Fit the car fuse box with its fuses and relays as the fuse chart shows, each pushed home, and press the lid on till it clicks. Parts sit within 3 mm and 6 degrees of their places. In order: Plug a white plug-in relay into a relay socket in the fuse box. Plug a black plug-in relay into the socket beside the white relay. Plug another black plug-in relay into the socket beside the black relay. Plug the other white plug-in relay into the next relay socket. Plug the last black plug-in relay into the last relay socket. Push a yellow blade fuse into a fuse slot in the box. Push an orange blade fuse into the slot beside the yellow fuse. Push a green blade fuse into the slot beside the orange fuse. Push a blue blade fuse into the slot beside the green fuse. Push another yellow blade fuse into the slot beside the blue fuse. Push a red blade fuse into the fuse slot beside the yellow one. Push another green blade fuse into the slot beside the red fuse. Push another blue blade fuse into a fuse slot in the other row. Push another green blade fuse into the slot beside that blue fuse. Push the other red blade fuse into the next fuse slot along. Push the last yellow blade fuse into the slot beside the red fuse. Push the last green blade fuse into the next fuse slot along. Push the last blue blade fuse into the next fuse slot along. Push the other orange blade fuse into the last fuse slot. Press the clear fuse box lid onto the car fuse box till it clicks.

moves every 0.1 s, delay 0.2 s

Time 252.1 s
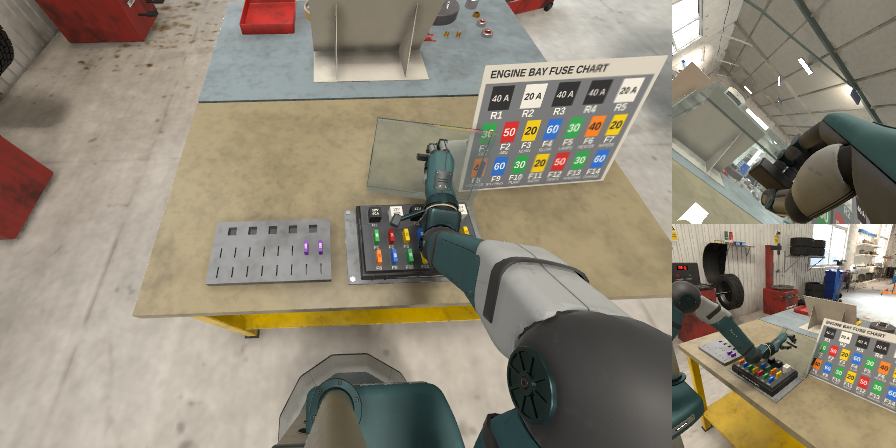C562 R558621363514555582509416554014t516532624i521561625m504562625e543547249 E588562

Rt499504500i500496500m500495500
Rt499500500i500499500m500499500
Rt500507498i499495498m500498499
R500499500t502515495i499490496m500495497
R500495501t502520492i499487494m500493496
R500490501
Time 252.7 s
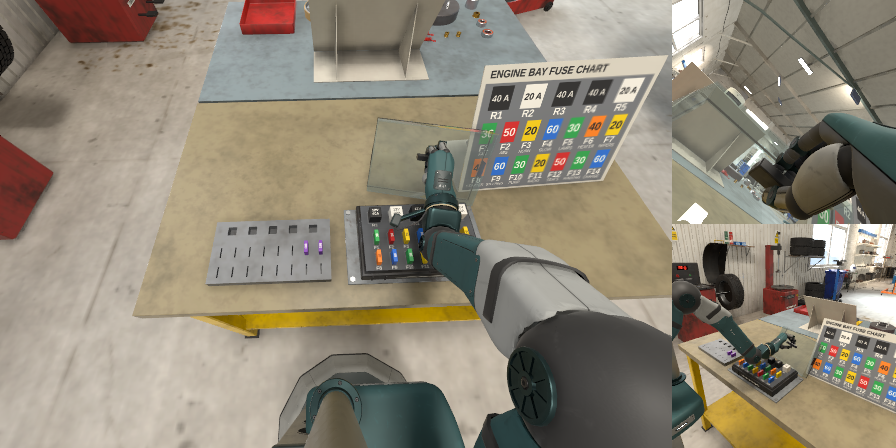C562 R558621363514555583509416554008t515534624i521558625m504558626e542547249 E588562

R500481501t502520492i499487495m500493497
R500474502
R500463502
R500455501i500487495
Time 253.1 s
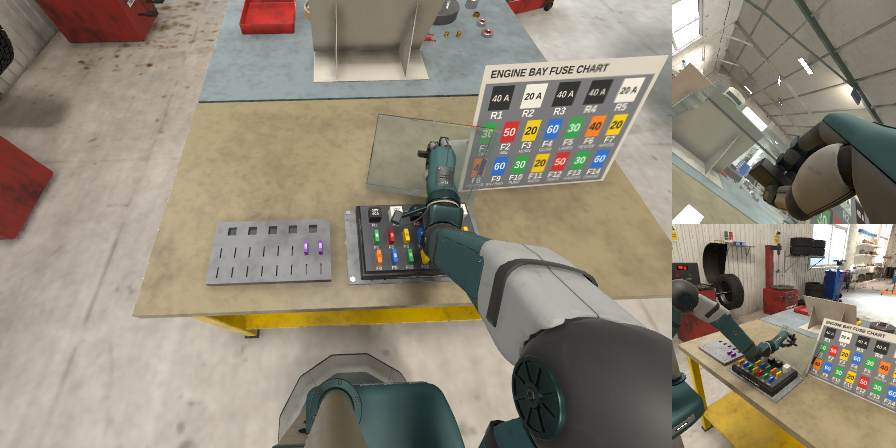C562 R558614363514555582509416554006t515535624i520557625m504557625e542544246 E588562

R500449498
R500451495
R500469495
R500488497
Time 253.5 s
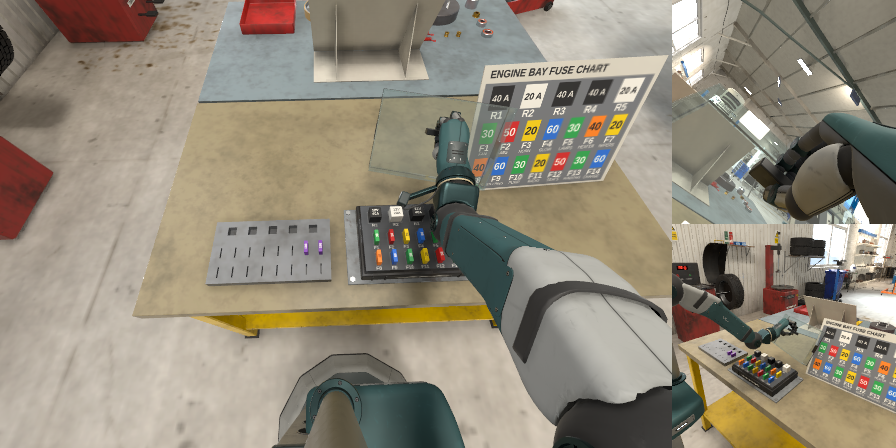C562 R558595363514555582509416554006t515535624i521556625m504557625e540537234 E588562

hold
hold
R492499492494499501500
R484498485487498502500
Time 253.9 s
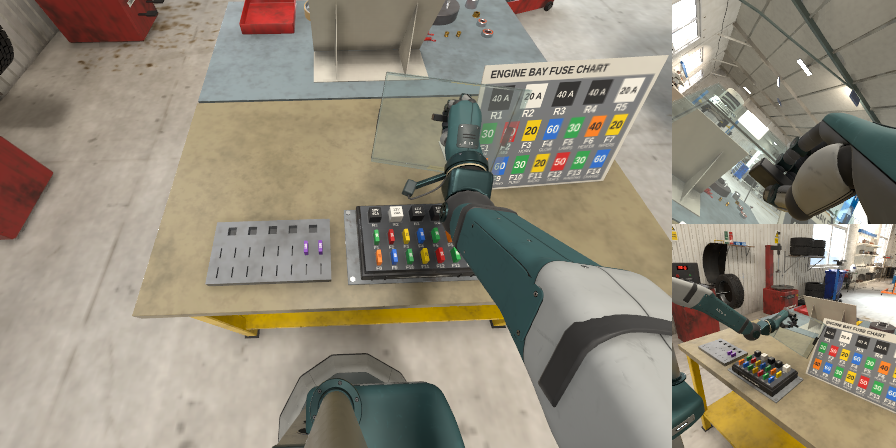C562 R558592363514555582509416554006t515535624i521556625m504557625e540536232 E588562

R481496481485497502500
R481497481484497502500
R481500481484497502500
R481501481484497502500
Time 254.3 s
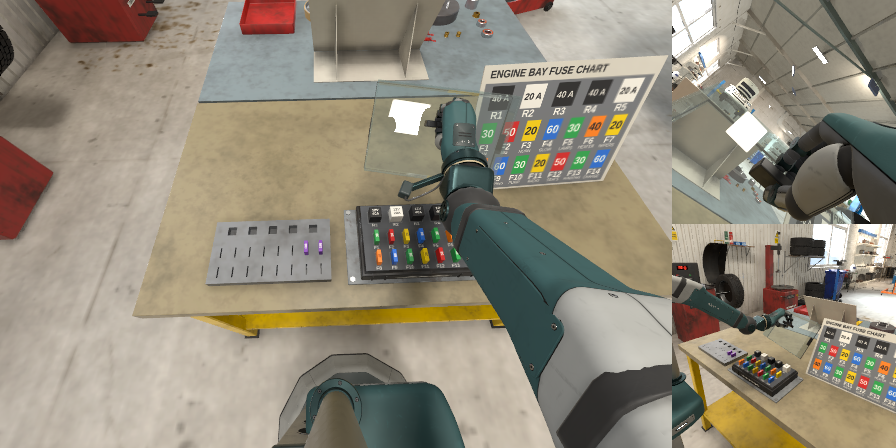C562 R552592356510569572510427568006t515535624i521556625m504557625e537531222 E588562

R481503482484497502500
R481505483484497501500
R480506482484496501500
R480507482484496501500
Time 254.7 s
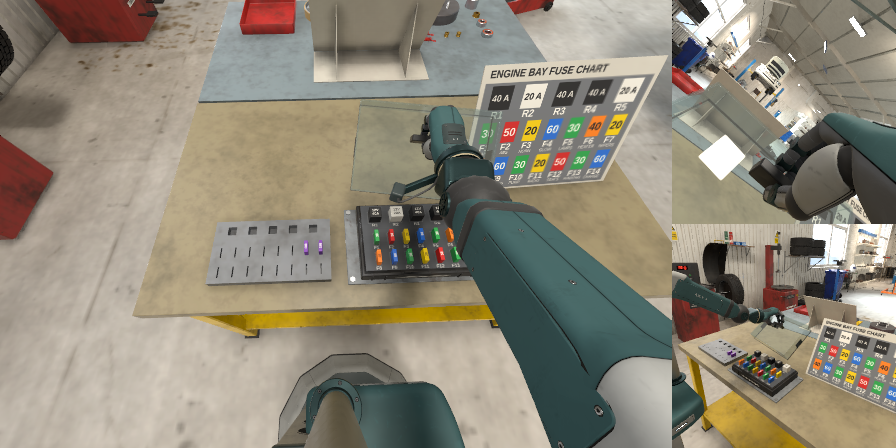C562 R544594348505584554508445583006t515535624i521556625m504557625e535529215 E588562

R481508482484497501500
R480509483484497501500
R480510483484496501500
R480511483484496500500
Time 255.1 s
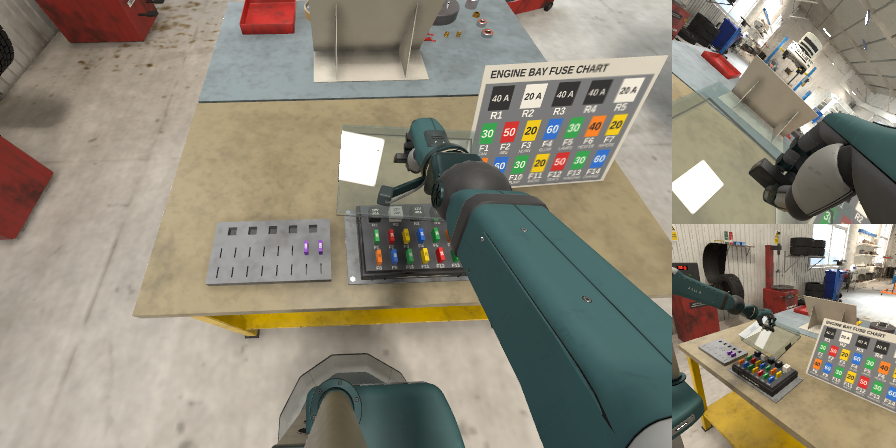C562 R535599339501595531503469595006t515535624i521556625m504557625e534528212 E588562

R480512483484496500500
R479512483484496500500
R479510483484496500500
R481507484485496500500
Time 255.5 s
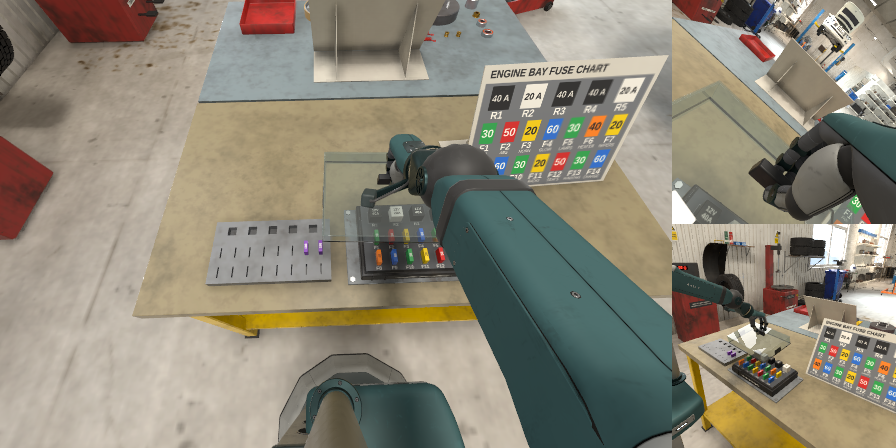C562 R527604332500599511498489599006t515535624i521556625m504557625e533529213 E588562

R487503490491497500500
R494500496496499500500
hold
hold
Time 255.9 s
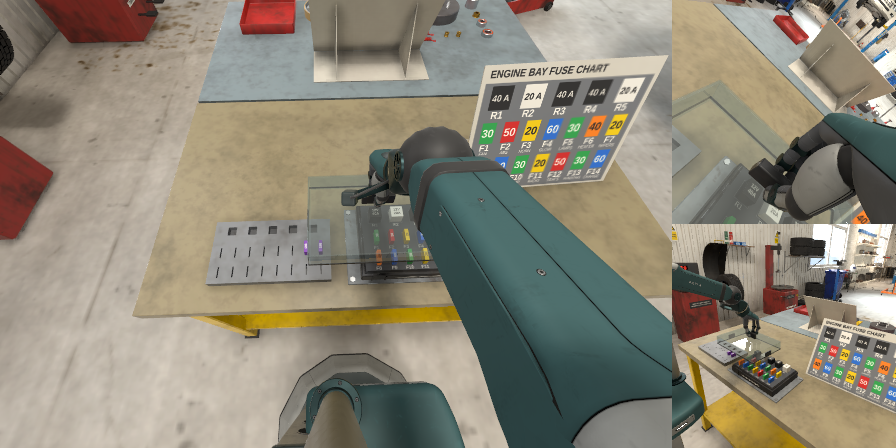C562 R521607326500600495494505600006t515535624i521556625m504557625e532529215 E588562

R500499500 B501500500
B509500500
B524500500
B539500500
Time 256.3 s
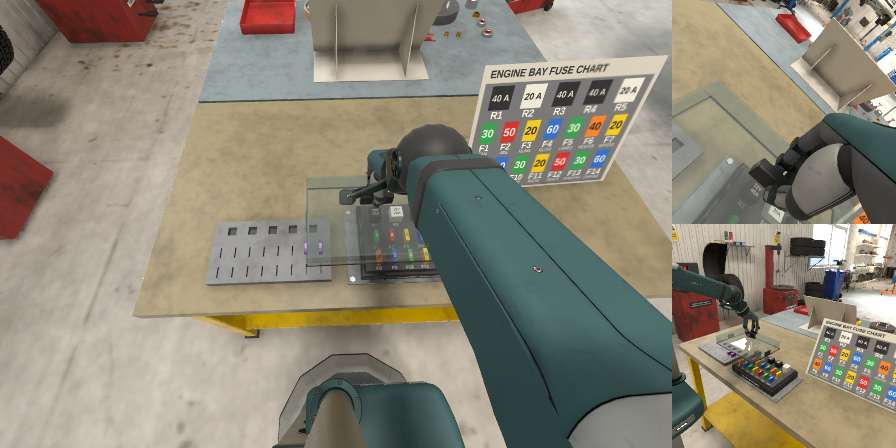C562 R521607326500600494494506600006t515535624i521556625m504557625e533529215 E588562

B549500500
B551500500
B545500500
B533500500
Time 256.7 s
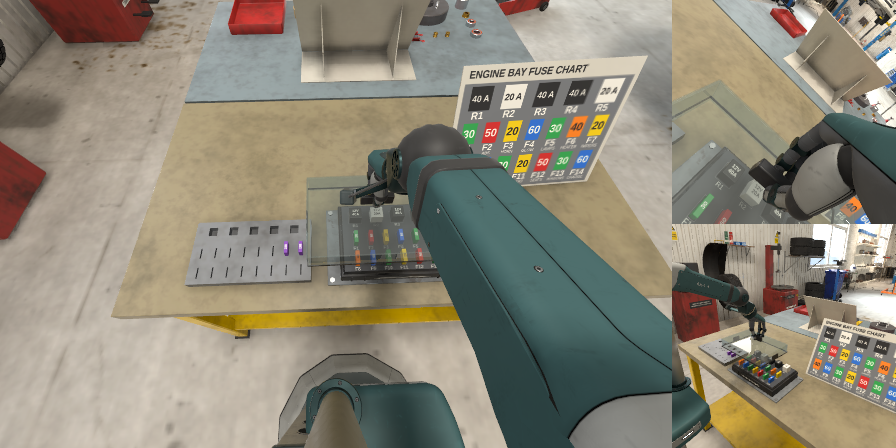C562 R521607326500600494494506600006t515535624i521556625m504557625e535529215 E588562

B517500500
hold
hold
hold
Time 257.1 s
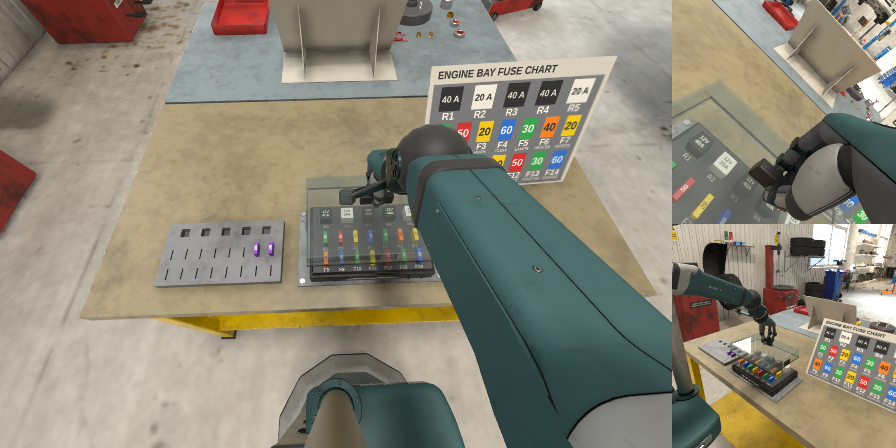C562 R521607326500600494494506600006t515535624i521556625m504557625e532529215 E588562

hold
R500516500
R501533501501500500500
R501539501
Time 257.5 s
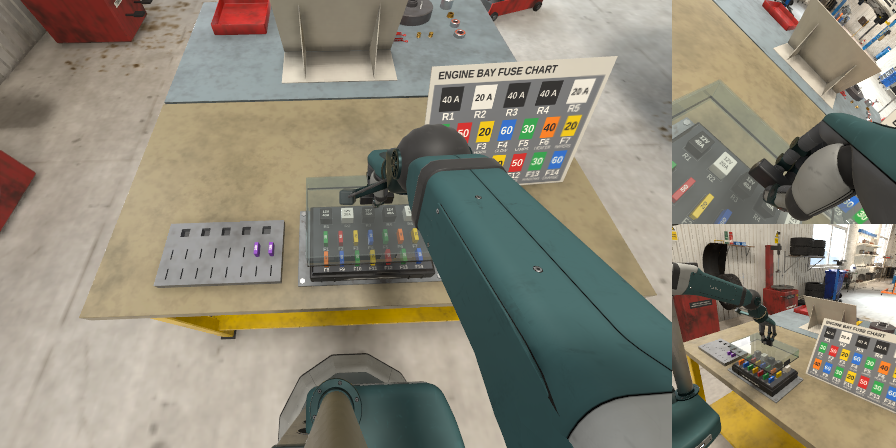C562 R521609326500600494494506600006t515535624i521556625m504557625e532529216 E588562

R500533500
R500519499
hold
hold
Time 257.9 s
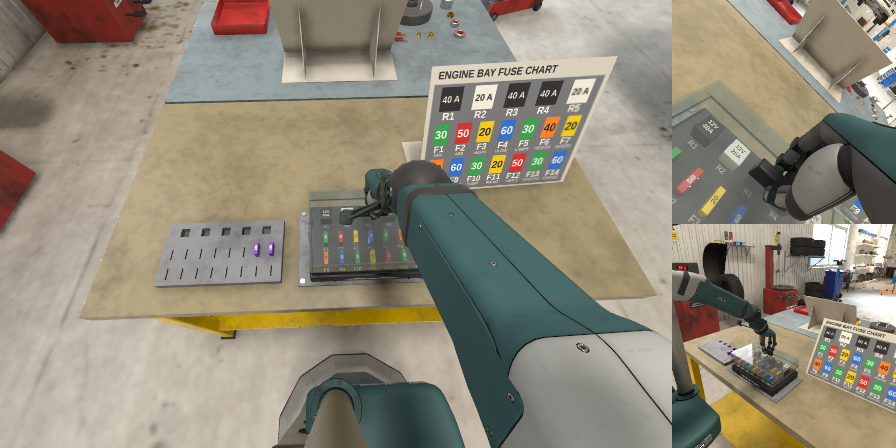C562 R521623326500600495494505600006t515535624i521556625m504557625e532531220 E588562

hold
R498501500
R497503500
R498506500
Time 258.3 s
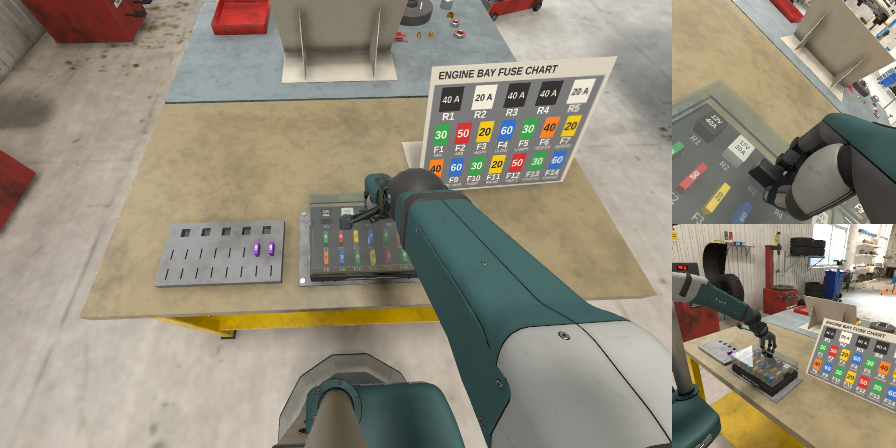C562 R521623326500600495494505600006t515535624i521556625m504557625e532531221 E588562

R499507500
R500507500t501521492
R500505499
R500502499
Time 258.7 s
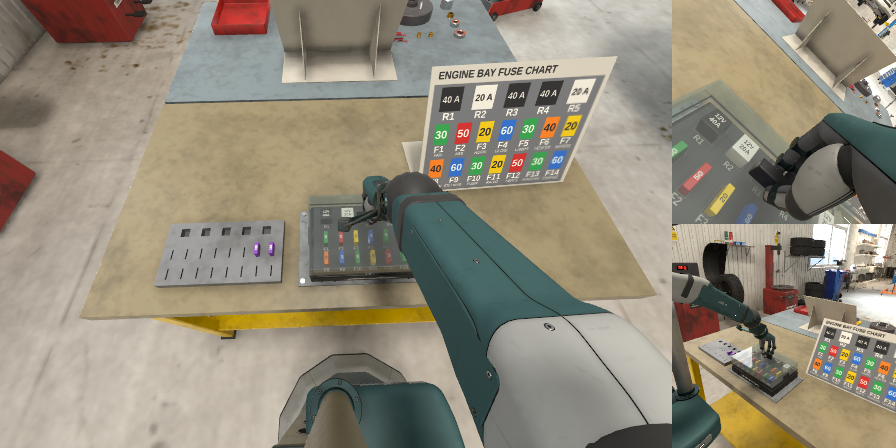C562 R520626326500600495494505600006t515535624i521556625m504557625e531531222 E588562

hold
hold
R500503500
R500506500
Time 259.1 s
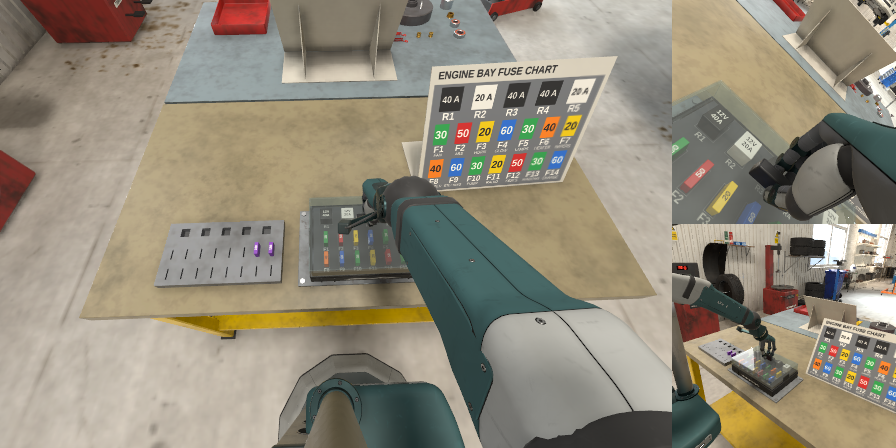C562 R521627326500600495494505600006t515535624i521556625m504557625e531531222 E588562

R499510499499500500500
R499514499
R499515499t502520493
R499513499
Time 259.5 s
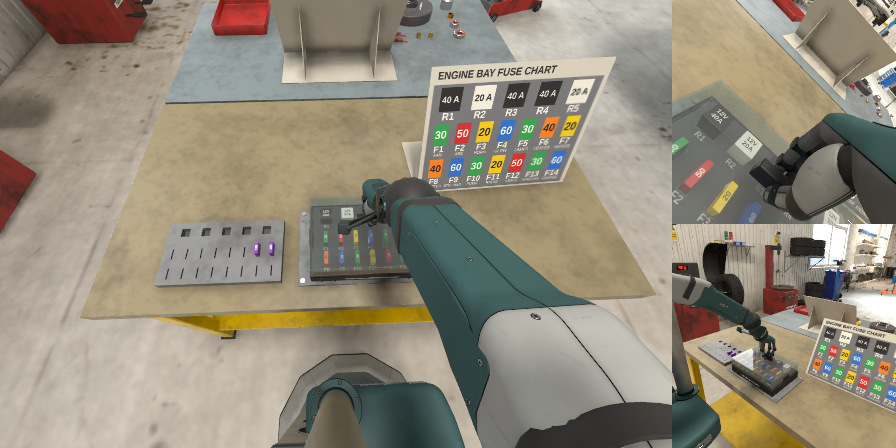C562 R520628327500600496494504600006t515534624i521555625m504556624e531532224 E588562

R499507498498500500500
R499501498
R499498498
R499495499
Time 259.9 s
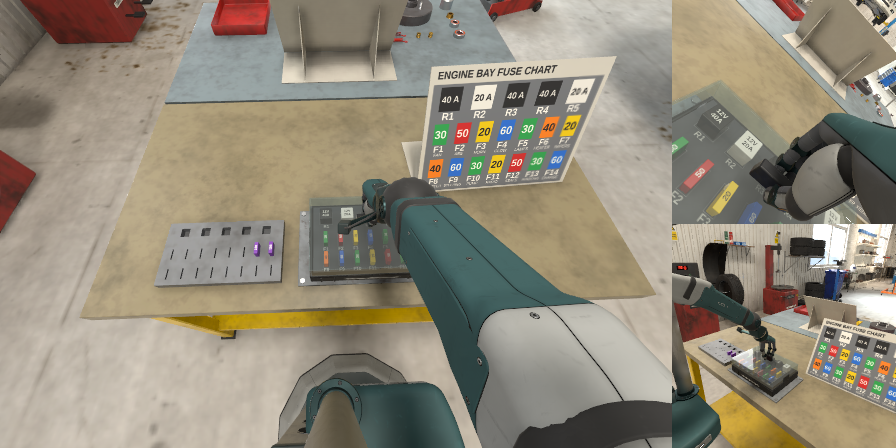C562 R521628326500600495494505600006t515535624i521556625m504557625e531531223 E588562

hold
R499496499
hold
hold
R499498499t501510497i500493497m500496498
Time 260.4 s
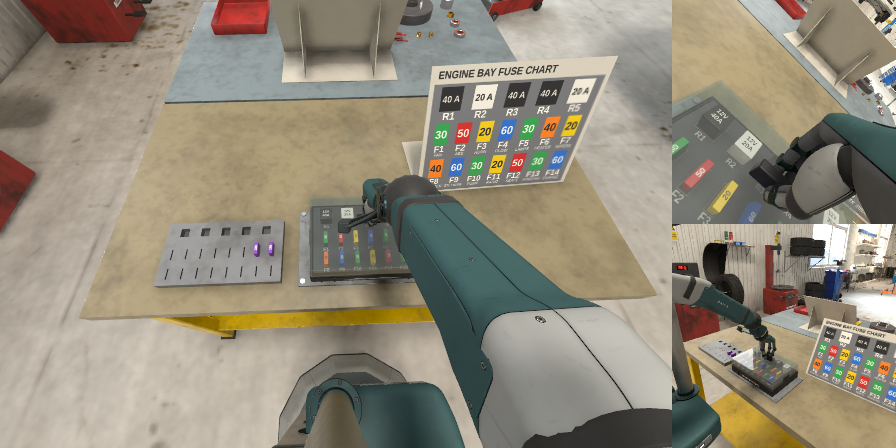C562 R521627326500600494494506600007t515535624i521557625m503557625e531531222 E588562

R499499499t500500499i500499500m500499500
R499499499t500498500i500502500m500502500
R499497499t500496500i500504500m500504500
R499486499t500490500i500511499m500510499
R500473498501500500500t500482500i500520499m500519499
R500461493503499500500t500486500i500516500m501516500
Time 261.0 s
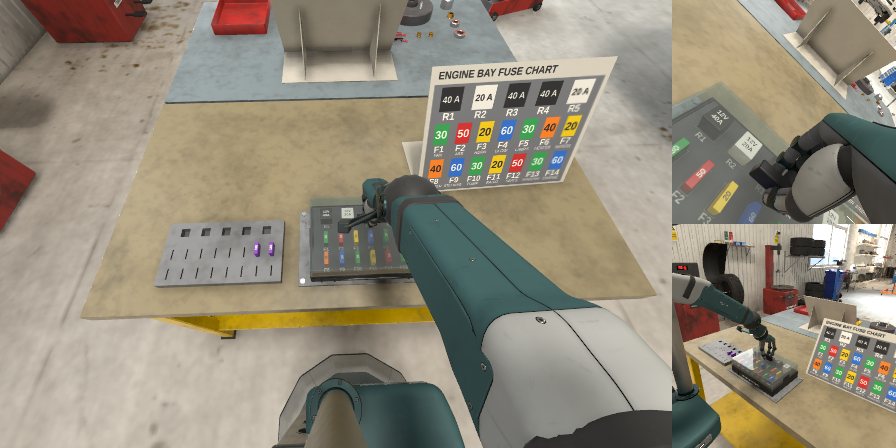C562 R520625326500600494494506600017t515530624i521562625m503562625e532531221 E588562

R500455488505499500500
R500460482504499500500
R501470479
R501475478
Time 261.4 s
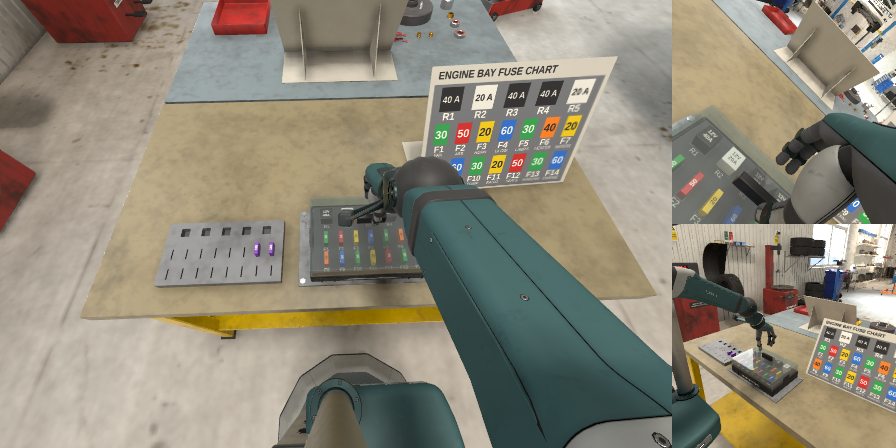C562 R521607320500600500493500600046t514516624i521578625m504578625e532528209 E588562

R501477479t501500500
R501485487
hold
hold
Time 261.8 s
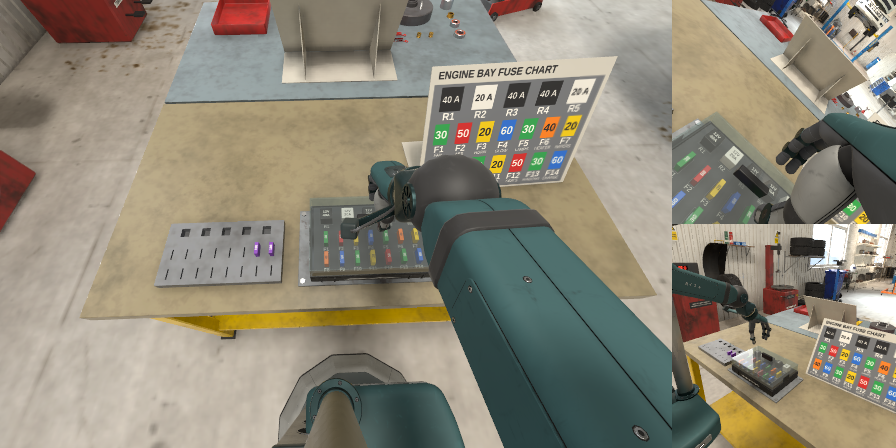C562 R521599313500600500493500600047t515516624i521578625m504578625e533527199 E588562

R500501500
R500500499
B505500500
B514500500
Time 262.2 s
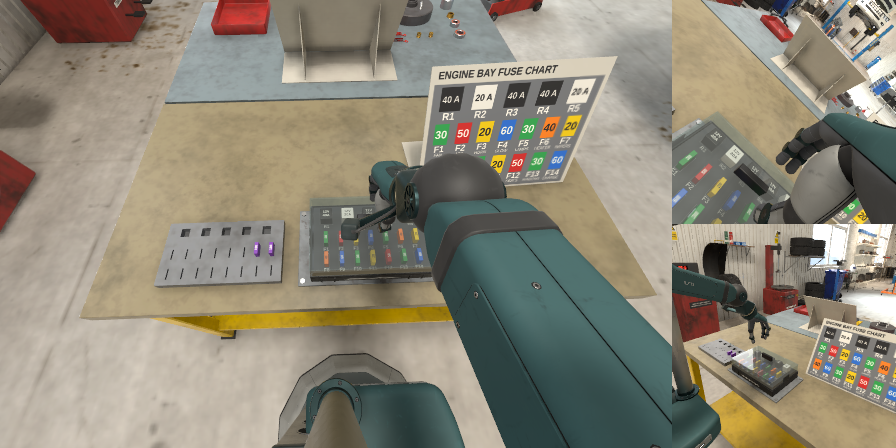C562 R521599313500600500493500600047t515516624i521578625m504578625e533527199 E588562

B524500500
B533500500
B542500500
B550500501
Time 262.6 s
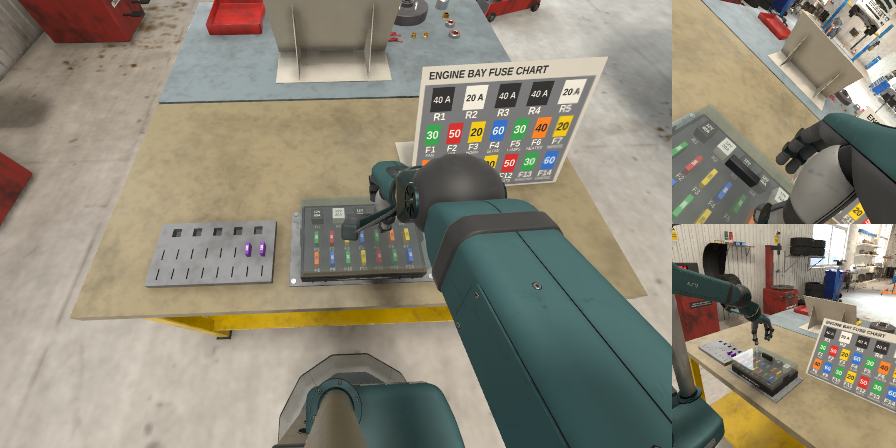C562 R521599313500600500493500600047t515516624i521578625m504578625e531527199 E588562

B556500501
B562500500
B566500500
B569500500
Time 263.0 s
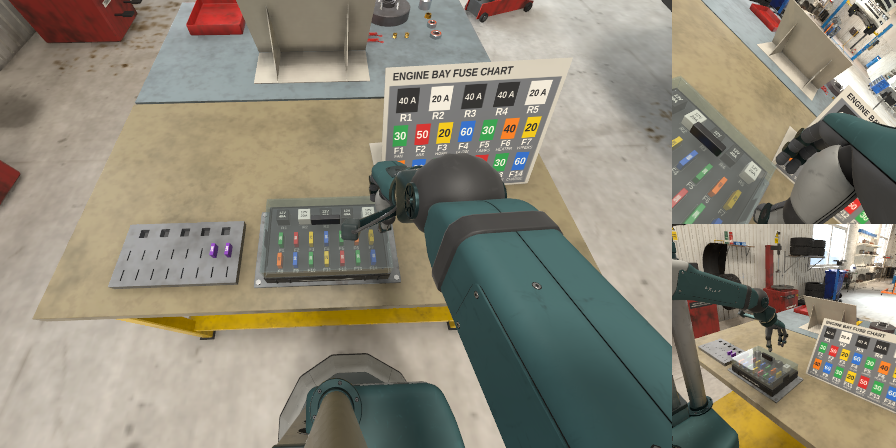C562 R521599313500600500493500600047t515516624i521578625m504578625e530527199 E588562

B571500500
B570500500
B568500501
B565500501
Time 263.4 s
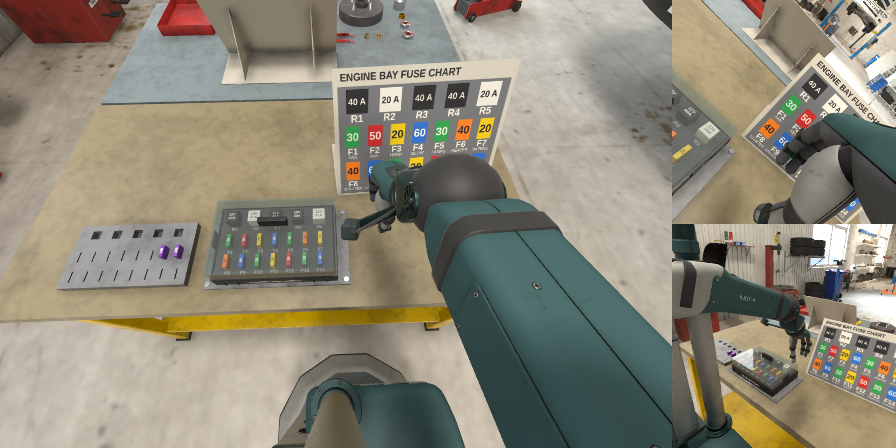C562 R521599313500600500493500600047t515516624i521578625m504578625e529527199 E588562

B561500500
B555500500
B548500500
B540500500
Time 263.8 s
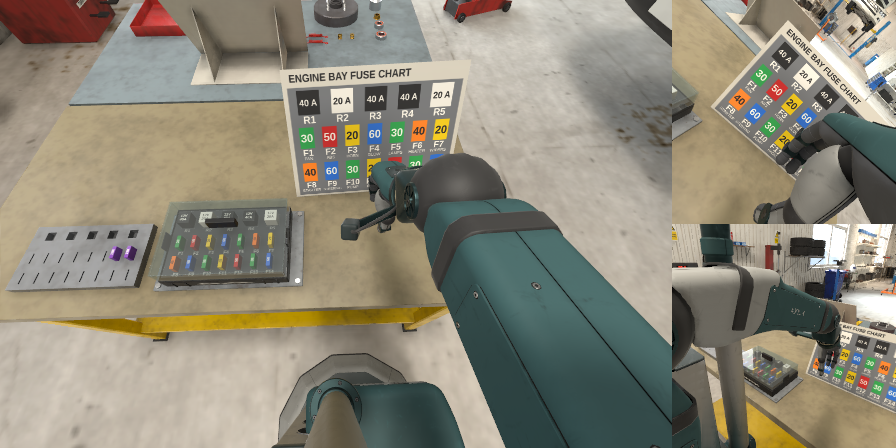C562 R521599313500600500493500600047t515516624i521578625m504578625e530527199 E588562

B531500500
B521500500
B512500500
hold
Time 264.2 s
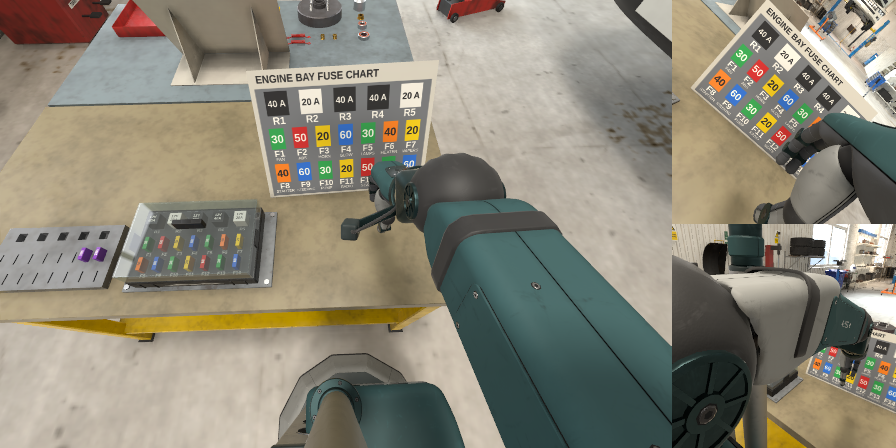C562 R521599313500600500493500600047t515516624i521578625m504578625e532527199 E588562

hold
hold
R510502506502502500500t500512500i500489500m500489500
R520505513505505500500
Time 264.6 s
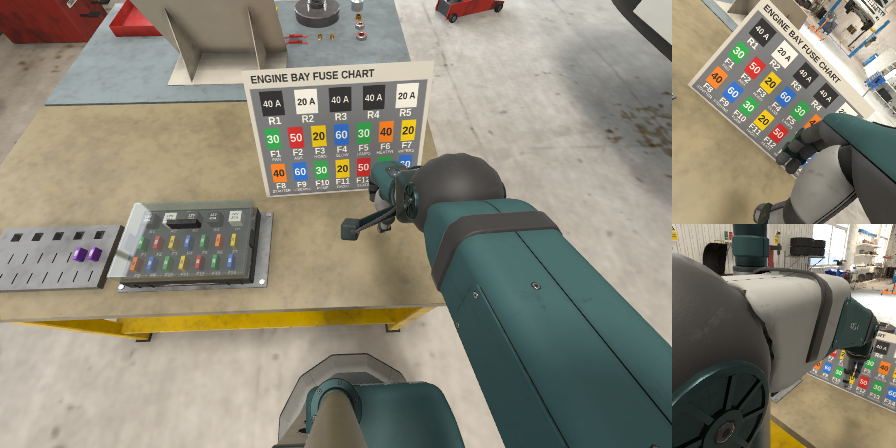C562 R521599314500600500493500600046t515516624i521578625m504578625e533527199 E588562

R524507516506506500500t500511500i500488500m500488500
R526507517506506500500t500510500i500488500m500488500
R532508522507507500500i500492500m500493500
R539511528510508499500t500504499i500497499m500499499
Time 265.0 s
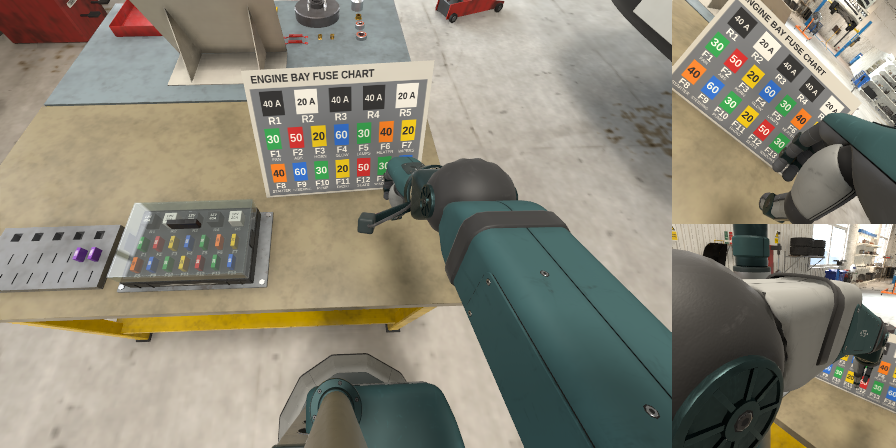C562 R530602320500600507500493600019t515529624i521564626m504564625e533527202 E588562

R540514531511508499500t500502500i500497500m500497500
R539516531511507499500t500502500i500497500m500498500
R536516531511506498500t501509497i500493498m500496499
R533517532511505498500t500502500i500498500m500499500
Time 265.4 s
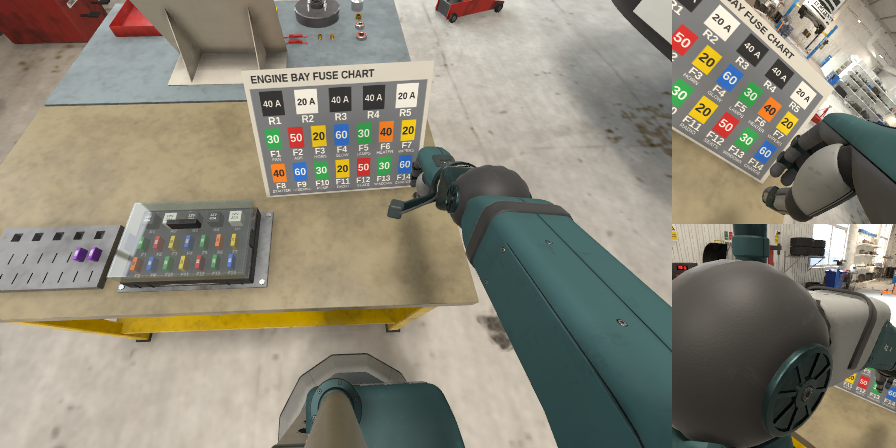C562 R547608335503597523513477597008t516535624i521557625m504559625e535529212 E588562

R529517532511505498500t500507498i500496499m500497499
R526519532511504498500t499498501i500502501m500500501
R522520533511503498500t500505498i499496498m500498499
R519521533511502498500t499496502i500503501m500501501
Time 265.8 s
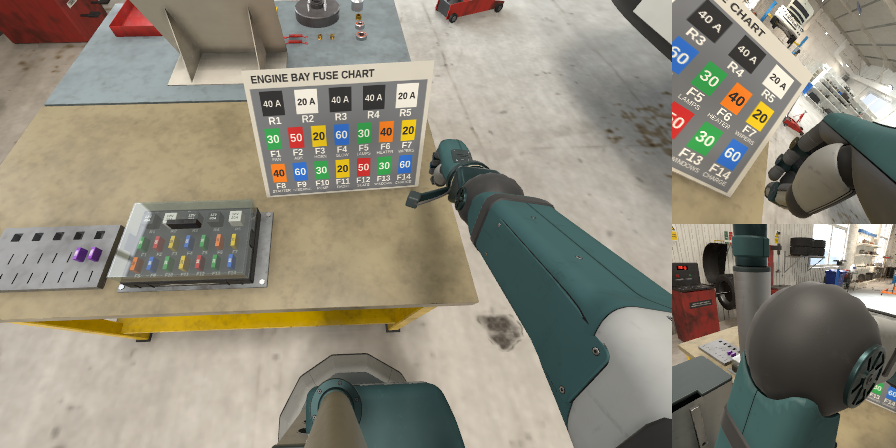C562 R559615349507593536518463591001t516539623i521555625m504557625e539533226 E588562

R515522533512501497500
R512523533512501497500
R510523533511500498500
R507524534511500498500
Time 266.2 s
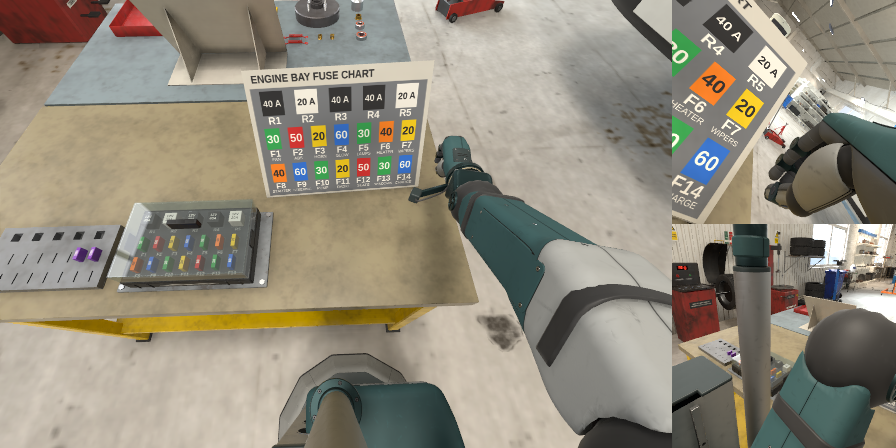C562 R564623362510587549518450585005t515536625i521557625m504557625e543541241 E588562

R503525534511499497500
R500524531511499498500
R499515520507499499500
R499506507
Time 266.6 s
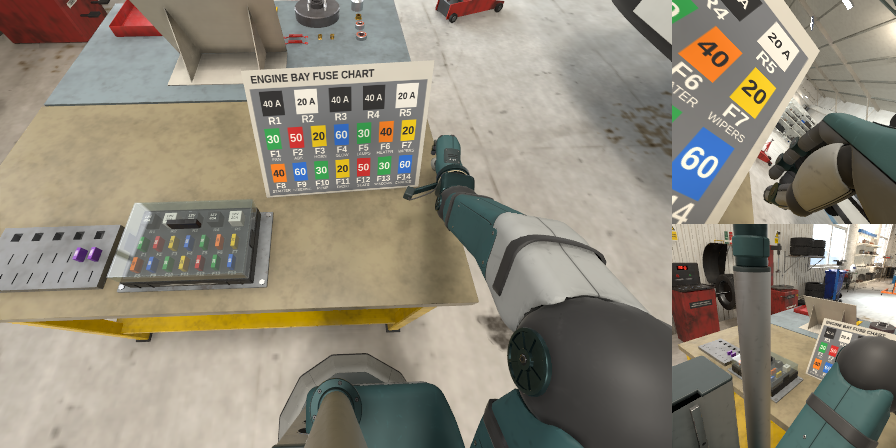C562 R566633376512578561516438577006t515536625i521557625m504557625e546553255 E588562

hold
R500499500501500500500
hold
R499500500
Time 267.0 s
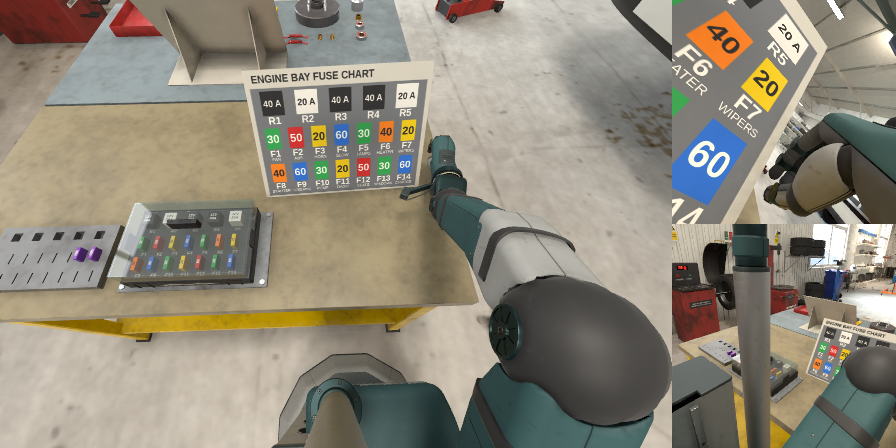C562 R566635378512577563515436575006t515536625i521557625m504557625e546555257 E588562

R494500499500499500500
R489500499500498500500
R486499499500498500500
R485500499500498500500
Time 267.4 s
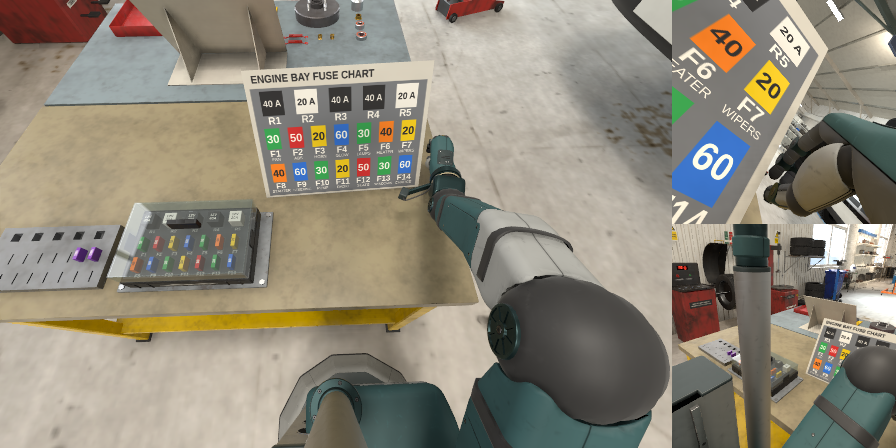C562 R564635378512577563514436575006t515536625i521557625m504557625e545555257 E588562

R482500498500497500500
R479500497500497500500
R476500496500496500500
R475500497500496500500
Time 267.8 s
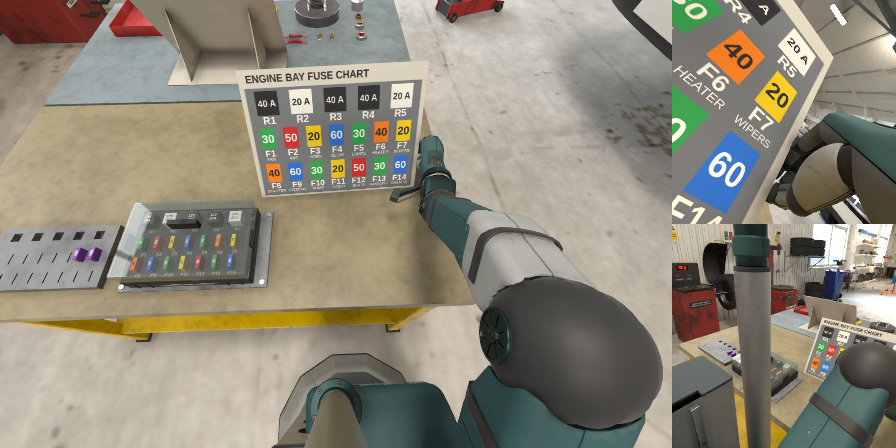C562 R555635377509576564511436576006t515536625i521557625m504557625e542554257 E588562

R474499497500496500500
R474499496500496500500
R476499496500496500500i500501500
R479500498500497500500
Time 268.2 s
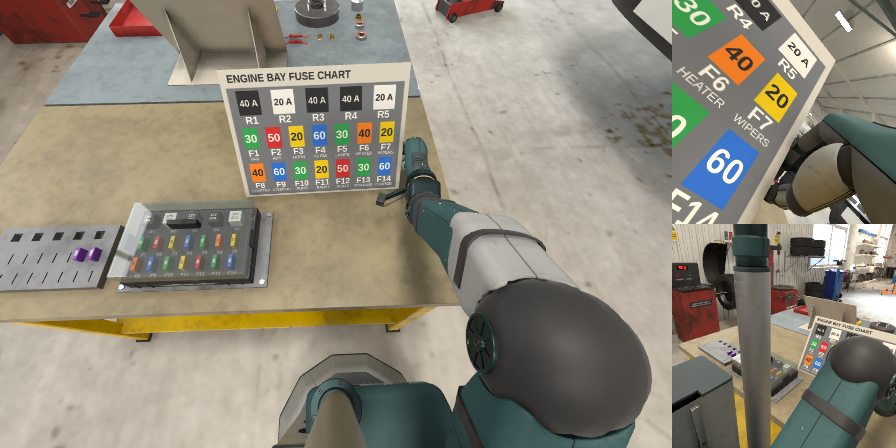C562 R546635376506576564507436576006t515536625i521557625m504557625e539552256 E588562

R484500499500497500500
R489500498
R494500498
hold
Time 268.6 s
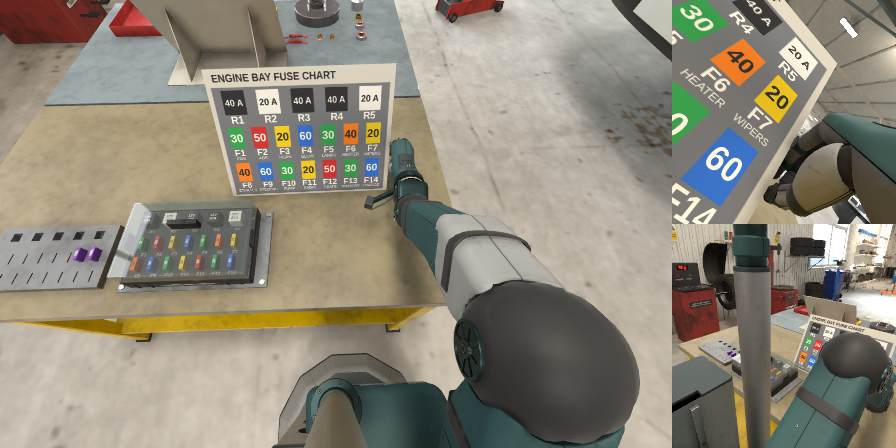C562 R539634375503576564504435576007t515536625i521558625m504557625e536552256 E588562

R499500500i500499500
hold
R501499500t500495500i500505500m500506500
R506498498500501500500t500483500i500520499m500517500
R511495495499502500500t501481500i500523499
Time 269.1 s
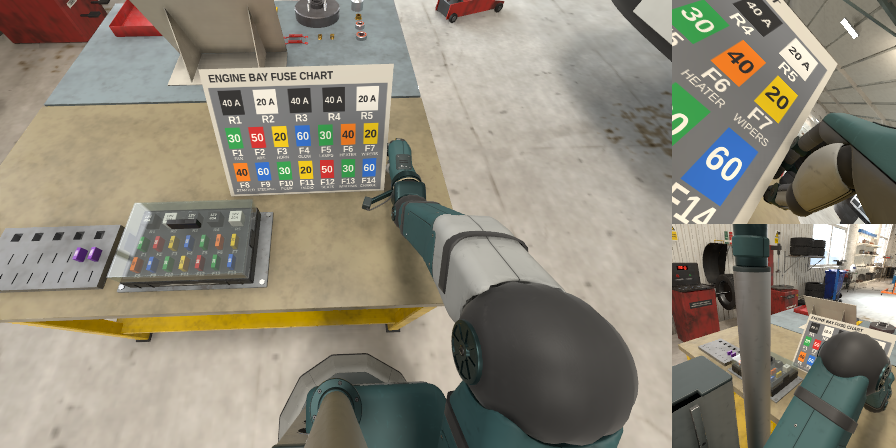C562 R539634375503576564504436576012t515533625i521560625m504561625e536552255 E588562

R513485485498502500500i500515500m500514500
R512475475496502500500i500504500
R509470465492502500500
R507469459487502501500
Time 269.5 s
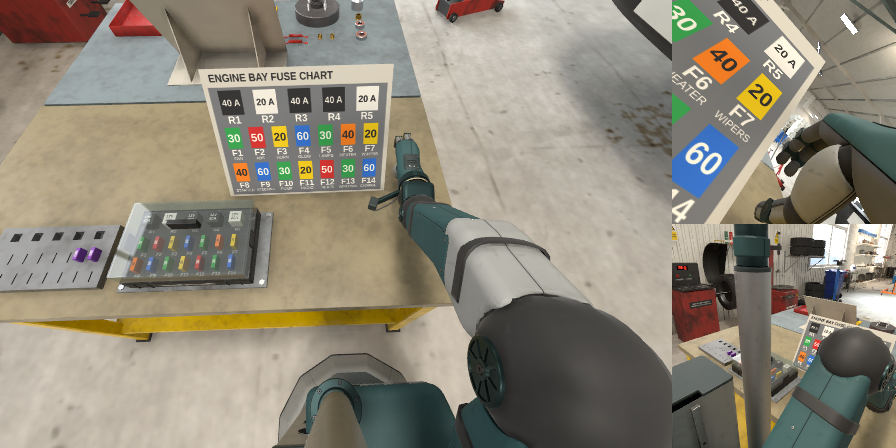C562 R543629369505578562506438578045t515517625i521579625m504577626e537546249 E588562

R503470456485501501500
R499471454485500501500
R497474453485500501500
R496478455486500502500
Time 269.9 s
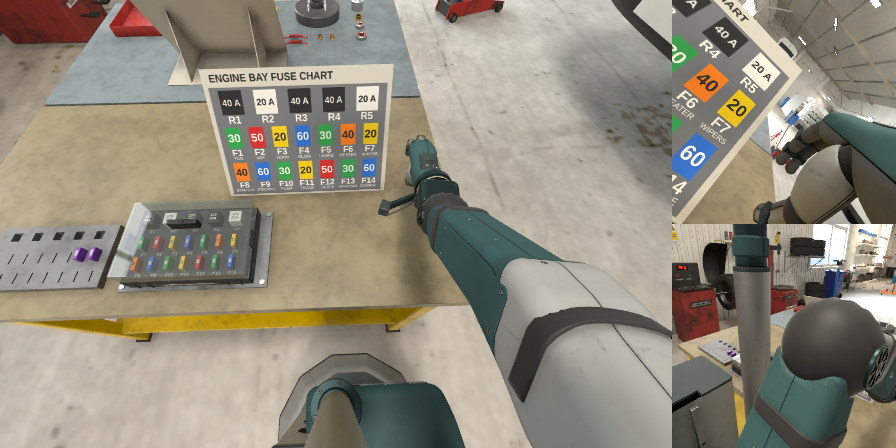C562 R544617350505588546508453588046t515516625i521578625m504578626e536533228 E588562

R497487471491500501500
R499495490
R500500500498500500500
hold
